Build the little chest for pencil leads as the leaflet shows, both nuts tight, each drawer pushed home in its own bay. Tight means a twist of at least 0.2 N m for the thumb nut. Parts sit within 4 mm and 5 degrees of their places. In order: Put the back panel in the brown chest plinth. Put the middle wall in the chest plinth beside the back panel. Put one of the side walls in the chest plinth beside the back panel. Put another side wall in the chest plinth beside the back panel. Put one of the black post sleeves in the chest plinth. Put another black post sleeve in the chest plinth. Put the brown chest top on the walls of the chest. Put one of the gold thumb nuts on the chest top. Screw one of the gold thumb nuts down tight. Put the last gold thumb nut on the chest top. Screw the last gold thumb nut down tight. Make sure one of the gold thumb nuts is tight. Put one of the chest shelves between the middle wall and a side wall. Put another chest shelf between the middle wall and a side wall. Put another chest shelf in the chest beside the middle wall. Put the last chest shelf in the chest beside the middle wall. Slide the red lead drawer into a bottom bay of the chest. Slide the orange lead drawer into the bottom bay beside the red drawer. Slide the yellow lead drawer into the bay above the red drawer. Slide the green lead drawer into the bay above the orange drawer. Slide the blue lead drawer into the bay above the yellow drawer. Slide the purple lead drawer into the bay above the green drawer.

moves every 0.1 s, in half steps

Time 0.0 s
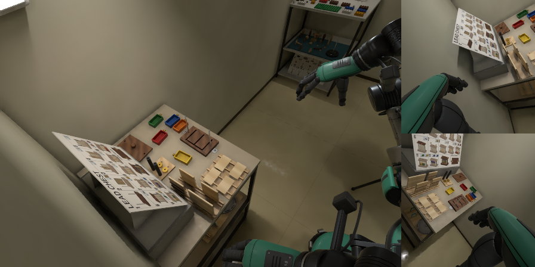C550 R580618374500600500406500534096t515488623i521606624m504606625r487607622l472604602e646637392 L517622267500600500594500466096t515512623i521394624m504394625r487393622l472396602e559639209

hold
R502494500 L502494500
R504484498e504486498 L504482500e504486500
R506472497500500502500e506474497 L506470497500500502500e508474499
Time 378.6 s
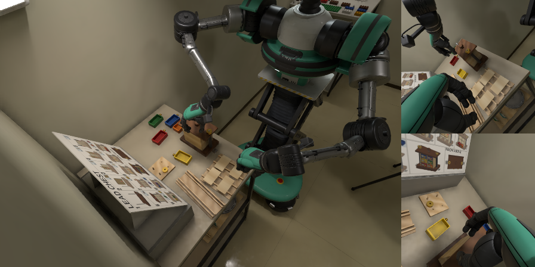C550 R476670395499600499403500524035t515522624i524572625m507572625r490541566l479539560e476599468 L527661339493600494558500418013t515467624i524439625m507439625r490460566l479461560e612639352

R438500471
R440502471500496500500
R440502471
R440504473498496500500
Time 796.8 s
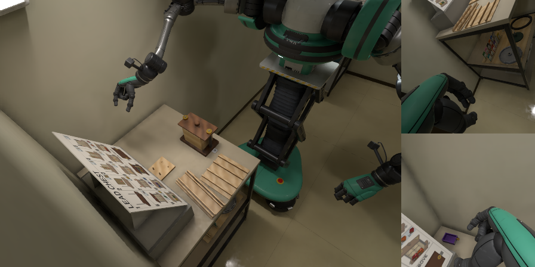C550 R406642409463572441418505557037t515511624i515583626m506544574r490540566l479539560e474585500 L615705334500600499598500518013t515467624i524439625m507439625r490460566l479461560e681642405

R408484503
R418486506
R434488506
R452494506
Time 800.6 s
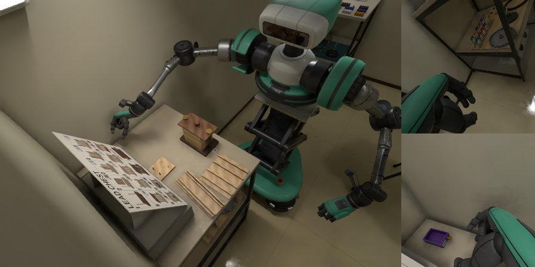C550 R386688411464572441418506557037t515511624i515583626m506544574r490540566l479539560e467646498 L615753334501600500598499518013t515467624i524439625m507439625r490460566l479461560e678686406

R500538500e493554507 L500538500e496538502
R500538500e493556507 L500540500e496540502
R500534500e493558507 L500538500e497540504
R500524500e493556509 L500528500e497538506
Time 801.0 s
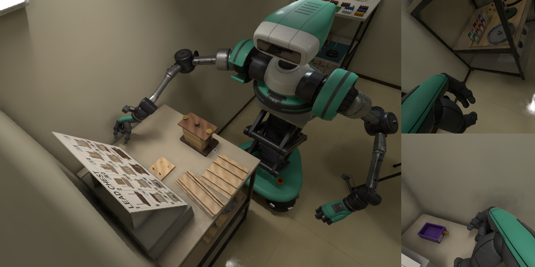C550 R386697411464572441418506557037t515511624i515583626m506544574r490540566l479539560e465658499 L615762334501600500598499518013t515467624i524439625m507439625r490460566l479461560e677695406

R500514500498500502500e497542506 L498518500498500502500e497528504
R500504502 L500508498
R502496502 L500500498
hold
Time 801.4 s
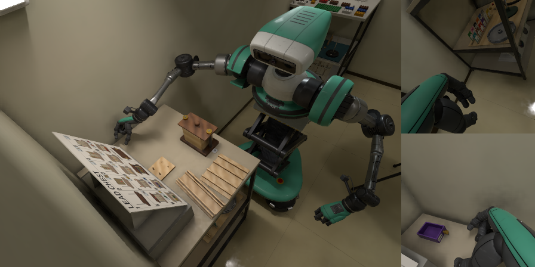C550 R386698411463571441418505557037t515511624i515583626m506544574r490540566l479539560e465663500 L615764334500600499598500518013t515467624i524439625m507439625r490460566l479461560e677698407

hold
hold
hold
R500502500
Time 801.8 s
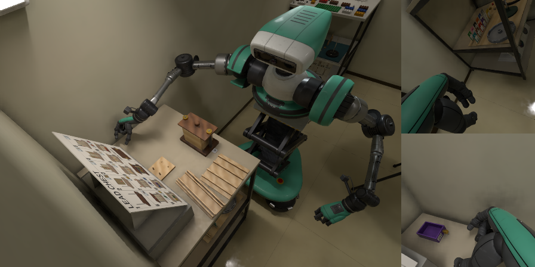C550 R386698411463571441418505557037t515511624i515583626m506544574r490540566l479539560e465663500 L615764334500600499598500518013t515467624i524439625m507439625r490460566l479461560e677698407

hold
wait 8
R494502497
R487506491
R480508484
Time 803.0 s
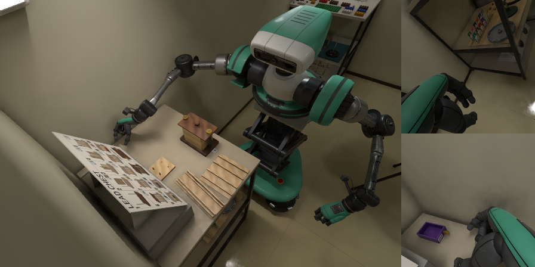C550 R385699410463571440418505557037t515511624i515583626m506544574r490540566l479539560e465664499 L615764334500600499598500518013t515467624i524439625m507439625r490460566l479461560e677698407

R474510481500502500500
R471508479
R469508479500502502500
R469508479
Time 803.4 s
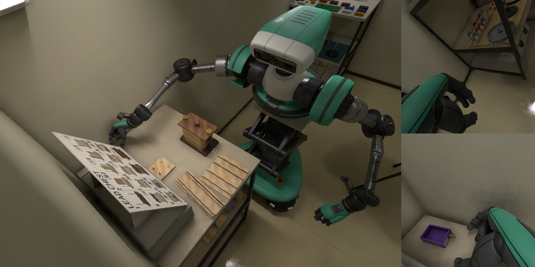C550 R379701406462571441419505558037t515511624i515583626m506544574r490540566l479539560e463665491 L615764334500600499598500518013t515467624i524439625m507439625r490460566l479461560e677698407

R469510477500502502500
R469510476
R471510473500502500500
R475510473
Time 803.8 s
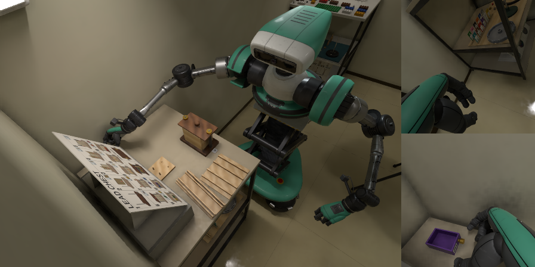C550 R372703401462571441419505559037t515511624i515583626m506544574r490540566l479539560e462667481 L615764334500600499598500518013t515467624i524439625m507439625r490460566l479461560e677698407

R476512471
R479510474
R482508480
R486506486
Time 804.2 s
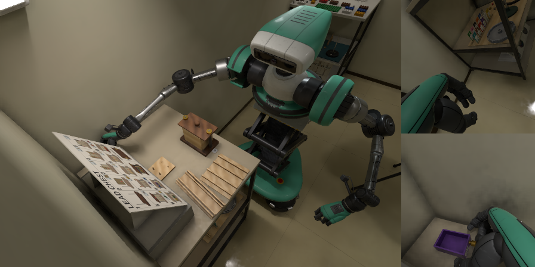C550 R367705395462572442419505559037t515511624i515583626m506544574r490540566l479539560e463667471 L615764334500600499598500518013t515467624i524439625m507439625r490460566l479461560e677698407

R491504489
R495502495
hold
hold
hold
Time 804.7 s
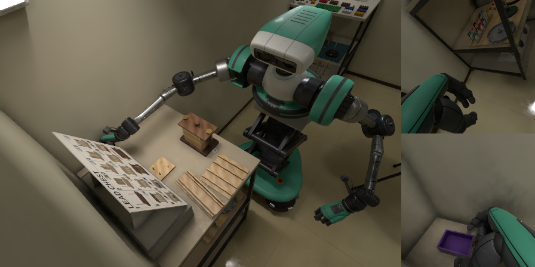C550 R366706393461571442419505559037t515511624i515583626m506544574r490540566l479539560e464668468 L615764334500600499598500518013t515467624i524439625m507439625r490460566l479461560e677698407

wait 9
R500502500
R500506498
R500510496
R498512496
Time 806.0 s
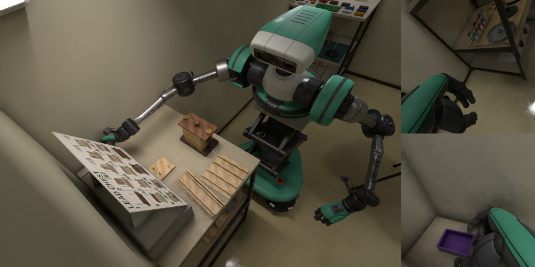C550 R366707393461571442419505559037t515511624i515583626m506544574r490540566l479539560e464668467 L615764334500600499598500518013t515467624i524439625m507439625r490460566l479461560e677698407

R498512498
R500512498
R500508496
R500506498502500500500
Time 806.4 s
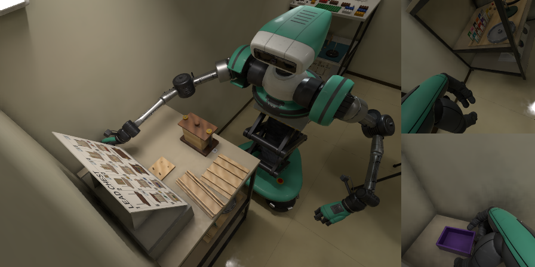C550 R365710392461571441419505559037t515511624i515583626m506544574r490540566l479539560e464669465 L615764334500600499598500518013t515467624i524439625m507439625r490460566l479461560e677698407

hold
hold
hold
Rt500507500i500495500
hold
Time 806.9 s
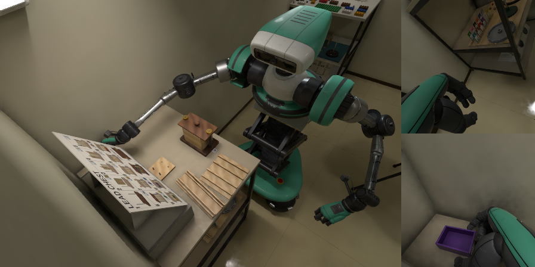C550 R365710392461572442420504559033t515514625i515580626m506544574r490540566l479539560e464669465 L615764334500600499598500518013t515467624i524439625m507439625r490460566l479461560e677698407

Ri500495500
Rt500504500i500495500
Rt500503500i500495500
Rt500503500i500495500
hold
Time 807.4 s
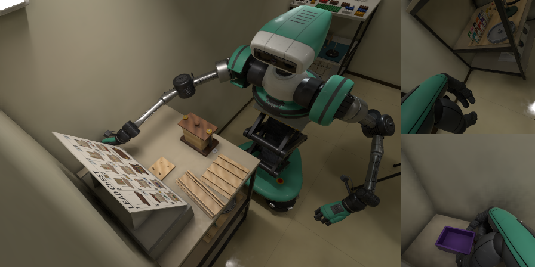C550 R365710392461572442420504559026t515518625i515575626m506544574r490540566l479539560e464669465 L615764334500600499598500518013t515467624i524439625m507439625r490460566l479461560e677698407

Rt501512498i501488498m500500498r500500498l500500498
Rt502520495i502480495m500500497r500500497l501500497
Rt502523494i503478494m500500497
Rt502524494i503476494m500500497r500500497l501501497
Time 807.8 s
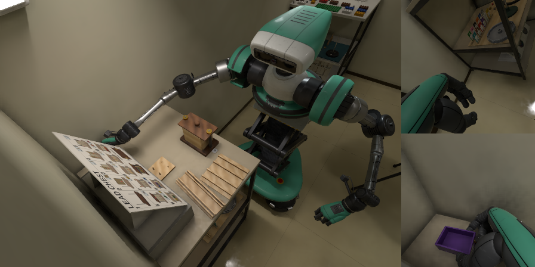C550 R365710392461572442420504559023t515520624i516574625m506544571r490540563l479539557e464669465 L615764334500600499598500518013t515467624i524439625m507439625r490460566l479461560e677698407

Rm500500497r500500497
Rm500500497l500500498
Rm500500497r500500497l500500498
hold
Rm500500497r500501497l500501498
hold
Rm500500497r500501498l500501498
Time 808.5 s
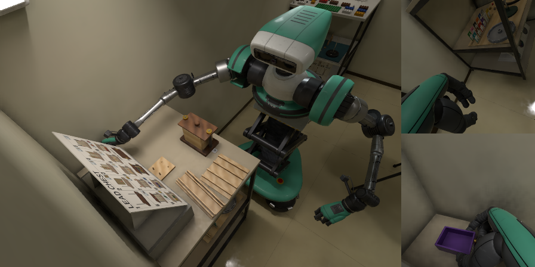C550 R365710392461572442420504559023t515520624i516573626m506544565r490541558l479541553e464669465 L615764334500600499598500518013t515467624i524439625m507439625r490460566l479461560e677698407

hold
hold
Rm500501499r500501499l500501499
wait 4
R500490502
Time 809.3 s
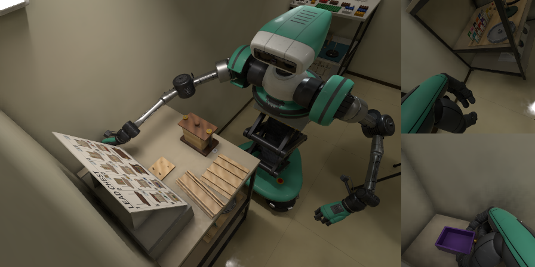C550 R365710392462572442420504559024t515520624i516573626m506545563r490542556l478542551e464669465 L615764334500600499598500518013t515467624i524439625m507439625r490460566l479461560e677698407

R505482505
R509476511
R516472516
R521474522
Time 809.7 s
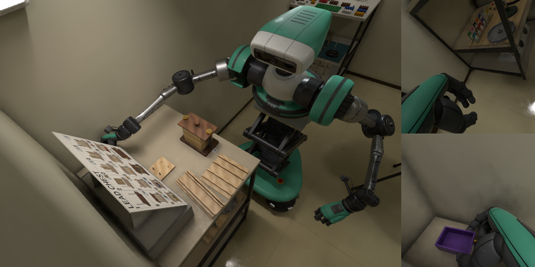C550 R368705395461572442420504559024t515520624i516573626m506545563r490542556l478542551e463668470 L615764334500600500598500518013t515467624i524439625m507439625r490460566l479461560e677698407

R525480523
R527484525500500500500
R529486527
R529488527
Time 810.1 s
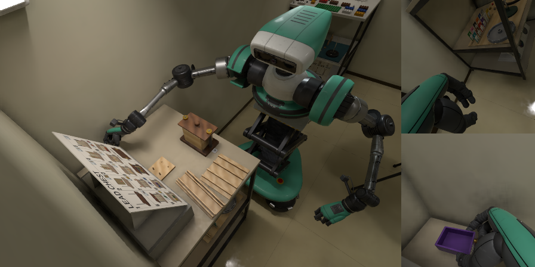C550 R374701401461572442420504560024t515520624i516573626m506545563r490542556l478542551e462666481 L615764334500600500598500518013t515467624i524439625m507439625r490460566l479461560e677698407

R531488526
R533490524
R533490520
R530492517
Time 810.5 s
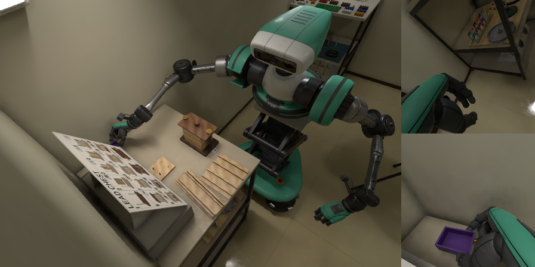C550 R381699406461572442420504559024t515520624i516573626m506545563r490542556l478542551e463665491 L615764334500600499598500518013t515467624i524439625m507439625r490460566l479461560e677698407

R526492515
R520494512
R513496507
R506498503
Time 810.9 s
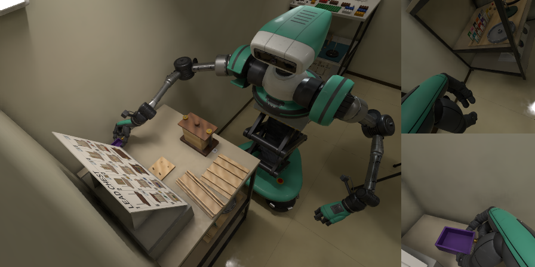C550 R385698408461572442420504559024t515520624i516573626m506545563r490542556l478542551e464665495 L615764334500600499598500518013t515467624i524439625m507439625r490460566l479461560e677698407

hold
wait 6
R502498500
R502490500 L500492500
R500476500e504492500 L500482500e498492504
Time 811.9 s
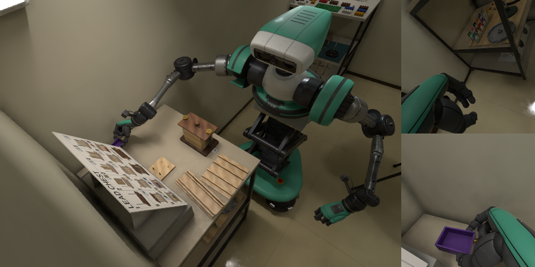C550 R385698408461572442420504559024t515520624i516573626m506545563r490542556l478542551e464664495 L615764334500600499598500518013t515467624i524439625m507439625r490460566l479461560e677698407

R500464502498500502500e508480499 L500470500498500500500e498480504
R502454504e510466499 L500458500e502466502
R502450504e510460497 L500452502e504462500
R502446500e509458493 L500448500500500502500e504460500
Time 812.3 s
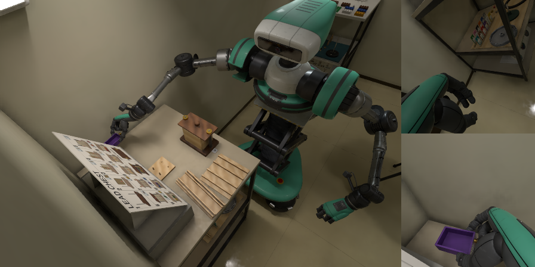C550 R385687408460571442420504559024t515520624i516573626m506545563r490542556l478542551e466658495 L614755334500600498598501518013t515467624i524439625m507439625r490460566l479461560e677692407

R500450498e509458493 L500450498e504460500
R500458500e509458495 L500456500e504460498
R500460500e509458495 L502460500e504462498
R500462500e509458495 L500462500e502464498
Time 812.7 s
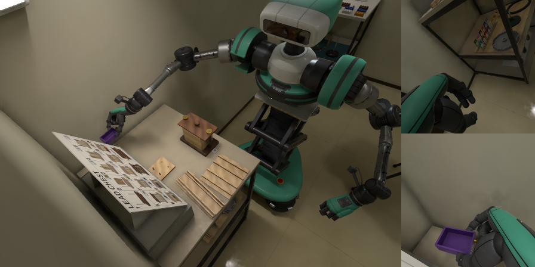C550 R385677408461571442420504559024t515520624i516573626m506545563r490542556l478542551e468649494 L614745333499600498598501518013t515467624i524439625m507439625r490460566l479461560e678683407

R500462500e509458495 L500462502e502462500
R500460502t503524494r499501499e509458495 L500460502e504460500
R500458500e509458495 L500458500e504460498
R500460500e507458495 L500458500e502462498
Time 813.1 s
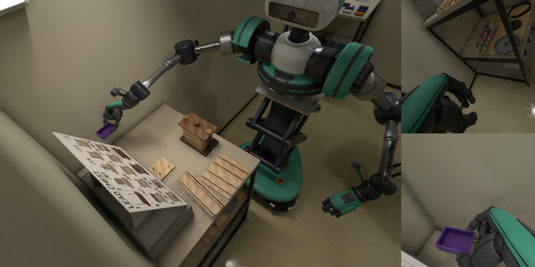C550 R385668408461571442420504559024t515520624i516573626m506545563r490543556l478542551e470639493 L614736333499600499598501518013t515467624i524439625m507439625r490460566l479461560e679675407

R500462500e507458495 L502460500e502462500
R500464500e507460495 L502462500e502462498
R500462500e507460495 L500462500500500498500e502462498
R502464500e507460493 L500462502e502462498
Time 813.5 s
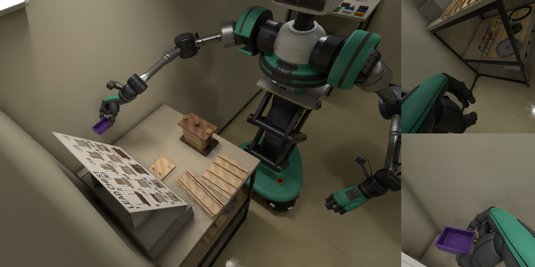C550 R385660408461571442420504559024t516520624i516573626m506545563r489543556l478542551e471630491 L615727333499600499598501518013t515467624i524439625m507439625r490460566l479461560e679667407

R502462500e507458493 L500460502e502460498
R500464500e507458493 L502460500502500500500e502460498
R500470500e507460491 L500468500e500462498
R500482500502500498500e507470493 L500480502e500470498
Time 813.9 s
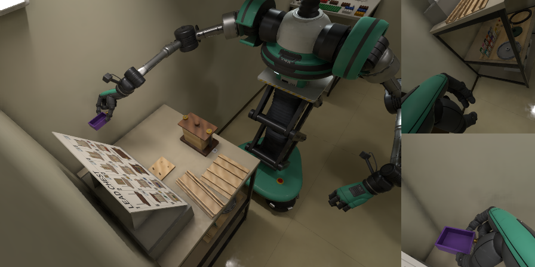C550 R385653408461571442420504559024t516520624i516573626m506545563r489543556l478542551e473621490 L615719334500600499598500518013t515467624i524439625m507439625r490460566l479461560e679658406

L502490502
L500498500
hold
hold
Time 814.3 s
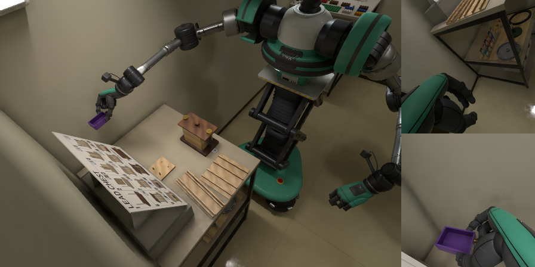C550 R385652408461572442420504559024t516520624i516573626m506545563r489543556l478542551e473620490 L615718334500600500598500518013t515467624i524439625m507439625r490460566l479461560e680656406

hold
hold
B494499500
B481496500
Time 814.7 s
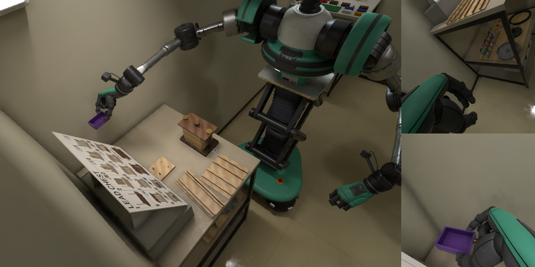C550 R385652408461572442420504559024t516520624i516573626m506545563r489543556l478542551e474620490 L615718334500600500598500518013t515467624i524439625m507439625r490460566l479461560e680656407

B466493500
B456492500
B454491500
B459492500
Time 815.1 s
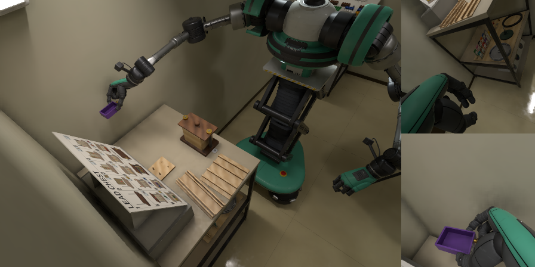C550 R393652422461572442420504559024t516520624i516573626m506545563r489543556l478542551e483620505 L623718347500600499598500518013t515467624i524439625m507439625r490460566l479461560e689656422

B471494500
hold
hold
hold
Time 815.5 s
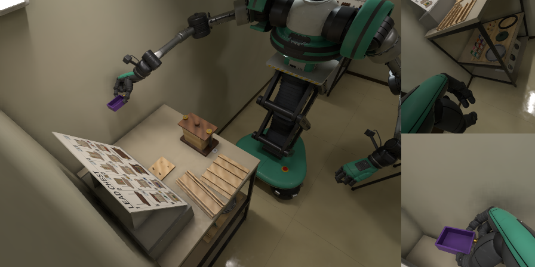C550 R398652430461572442420504559024t516520624i516573626m506545563r489543556l478542551e487620512 L628718356500600499598500518013t515467624i524439625m507439625r490460566l479461560e693656428

hold
hold
hold
hold
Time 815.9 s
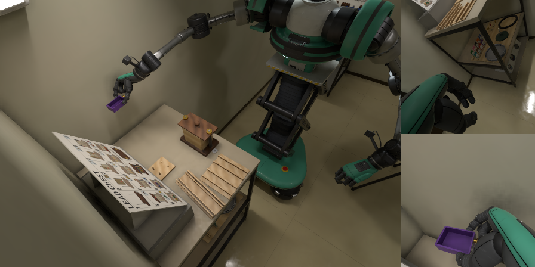C550 R399651430461572442420504559024t516520624i516573626m506545563r489543556l478542551e487620512 L628718356500600499598500518013t515467624i524439625m507439625r490460566l479461560e693656428

hold
hold
hold
hold
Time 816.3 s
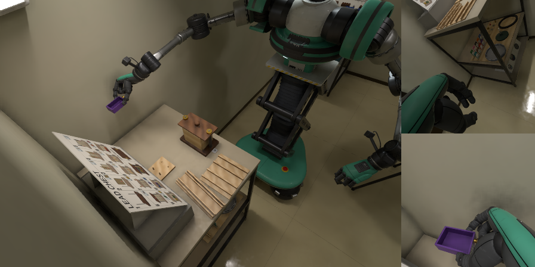C550 R398652430461572442420504559024t516520624i516573626m506545563r489543556l478542551e487620512 L628718356500600500598500518013t515467624i524439625m507439625r490460566l479461560e693656428

hold
hold
hold
hold
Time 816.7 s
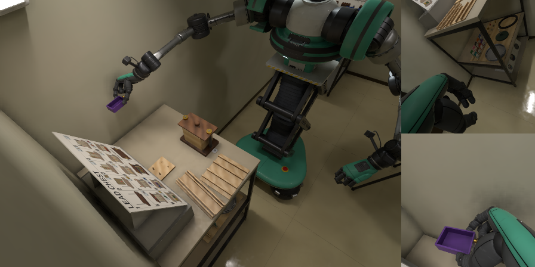C550 R398652430461572442420504559024t516520624i516573626m506545563r489543556l478542551e487620512 L628718356500600499598500518013t515467624i524439625m507439625r490460566l479461560e693656428

R514502500
R530504500
R546508501500502500500
R558510497
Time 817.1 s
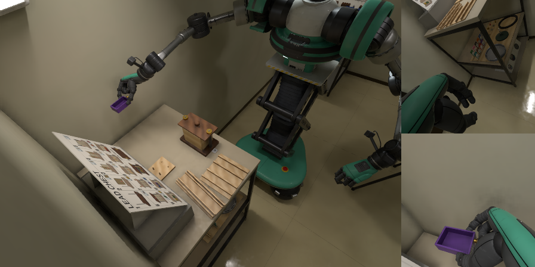C550 R404653430461572442420504560024t516520624i516573626m506545563r489543556l478542551e487620515 L628718356500600499598500518013t515467624i524439625m507439625r490460566l479461560e693656428

R564510496500502500500
R566510500500504500500
R568512500
R568512500498502500500
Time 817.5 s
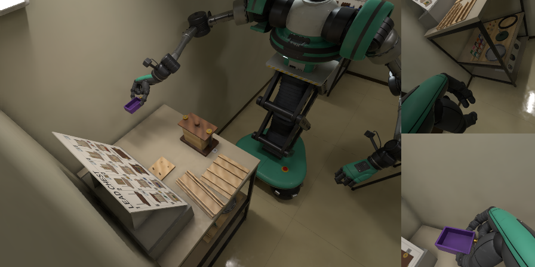C550 R419655429459571443421504562024t516520624i516573626m506545563r489543556l478542551e488622521 L628718356500600499598500518013t515467624i524439625m507439625r490460566l479461560e693656428

R568510500
R570508498500502500500
R570510498500504500500
R570510496
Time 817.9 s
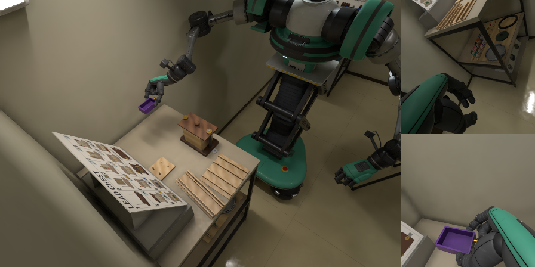C550 R434657429458571443423504563024t516520624i516573626m506545563r489543556l478542551e488623524 L628718356500600499598500518013t515467624i524439625m507439625r490460566l479461560e693656428

R570510500500502500500
R569512504500502500500
R568516510
R566518514
